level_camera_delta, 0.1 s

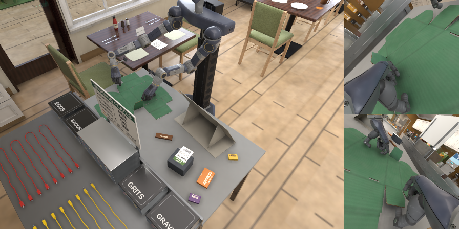R -426 1223 1420, 7 97 -25, 28 -26 -92, 32, tips 15 14 108, 16 79 109, 6 43 74, -10 40 66, -22 39 60. L -181 1255 1283, -1 100 -1, 79 1 61, 32, tips 16 -15 108, 16 -79 109, 6 -44 74, -10 -40 66, -21 -39 60. Base. Camera 2035, 0 75 67, 100 0 0

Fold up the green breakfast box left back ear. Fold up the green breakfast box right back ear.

R510522499500503500499t500500500i500500500m499500500r500500500l500500500 L501505500500500499501t500500501i500500501m500500500r500500500l500500500 B500500500
